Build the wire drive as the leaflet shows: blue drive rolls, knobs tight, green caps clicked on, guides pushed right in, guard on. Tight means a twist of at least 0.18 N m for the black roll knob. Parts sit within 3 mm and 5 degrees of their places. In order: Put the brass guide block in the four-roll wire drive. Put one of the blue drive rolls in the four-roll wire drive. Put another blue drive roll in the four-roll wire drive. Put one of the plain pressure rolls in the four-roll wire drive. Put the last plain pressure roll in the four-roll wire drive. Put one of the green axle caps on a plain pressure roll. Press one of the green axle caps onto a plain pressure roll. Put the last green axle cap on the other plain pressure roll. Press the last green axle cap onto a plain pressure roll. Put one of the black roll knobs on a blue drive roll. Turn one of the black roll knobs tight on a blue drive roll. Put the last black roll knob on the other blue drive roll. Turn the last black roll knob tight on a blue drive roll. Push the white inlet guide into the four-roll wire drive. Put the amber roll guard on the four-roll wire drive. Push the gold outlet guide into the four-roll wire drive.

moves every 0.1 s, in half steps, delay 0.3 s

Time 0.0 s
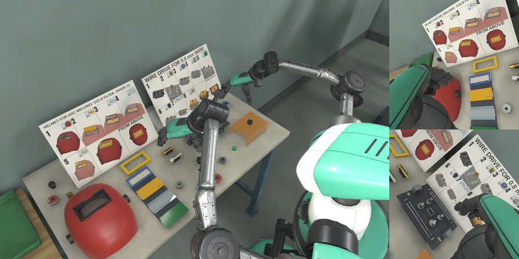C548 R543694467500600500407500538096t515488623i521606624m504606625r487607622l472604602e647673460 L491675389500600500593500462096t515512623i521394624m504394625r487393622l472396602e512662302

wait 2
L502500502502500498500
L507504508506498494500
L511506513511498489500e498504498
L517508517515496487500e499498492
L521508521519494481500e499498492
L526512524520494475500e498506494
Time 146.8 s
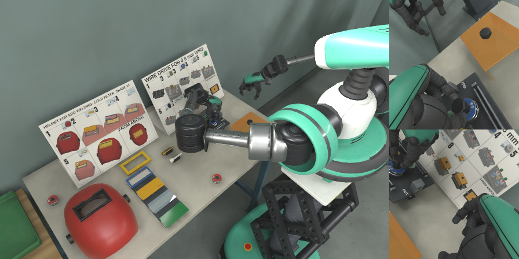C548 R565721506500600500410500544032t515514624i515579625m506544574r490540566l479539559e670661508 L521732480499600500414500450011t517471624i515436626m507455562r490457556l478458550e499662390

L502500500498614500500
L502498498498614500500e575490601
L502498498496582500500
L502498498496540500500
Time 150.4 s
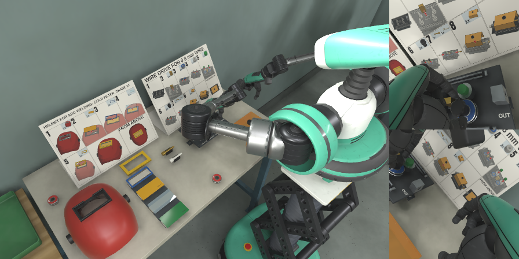C548 R565721506500600500410500544032t515514624i515579625m506544574r490540566l479539559e670661508 L521733480500600501598500479019t515477624i515429626m506457574r490460566l478461559e504661402

L506500496496380500500e555492571
L504496500498422500500e535478548
L502496500498468500500
hold
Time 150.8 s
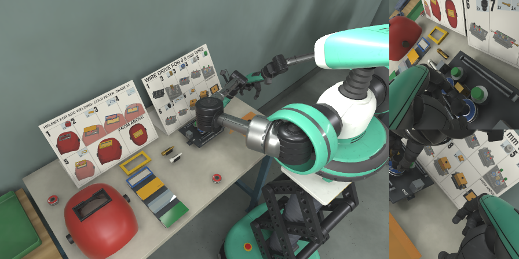C548 R564721506500600500410500544032t515514624i515579625m506544574r490540566l479539559e670661508 L522733479500600500579500561019t515477624i515429626m506457574r490460566l478461559e515665417

hold
hold
hold
L500500502500504498500t501495500i500506500
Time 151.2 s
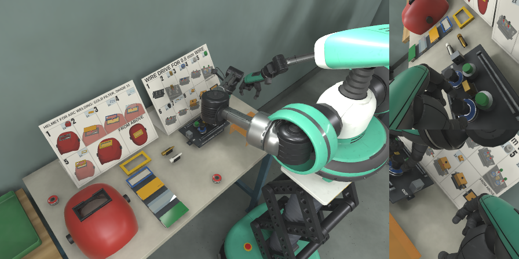C548 R564721506500600500410500544032t515514624i515579625m506544574r490540566l479539559e670661508 L522732479499600500570501572019t515477624i515429626m506457574r490460566l478461559e517663420

L500500502500506498500
L498498502502508498500t500495500i500506500
L500498500502512500500t500496500i500505500
L500498500500518500500t500499500i500503499
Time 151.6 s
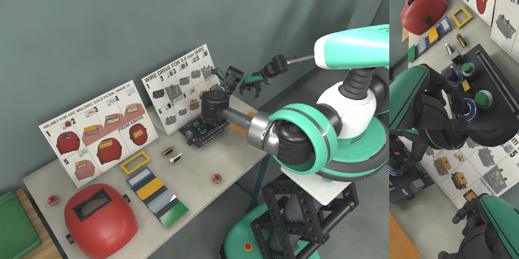C548 R565721506500600500410500544032t515514624i515579625m506544574r490540566l479539559e670661508 L522733479500600500571500570014t515474624i515433626m506457574r490460566l478461559e517663420

L500500500500530500500t501494498i501509497m500500499r500500499l501500499
L498500502500562500500t500488496i502514495m501500497r500500497l501500497
L498500502502592500500t501485496i503517495e459466461
L498498500502610500500t501485496m500500497r500500497l501500497
